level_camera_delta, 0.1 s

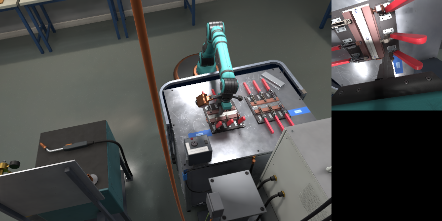R 227 1206 944, -12 99 -2, 19 1 -98, 0. Base. Camera 1340, -7 77 63, 100 9 0

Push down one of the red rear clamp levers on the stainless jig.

R488511443499500503500 B500500500
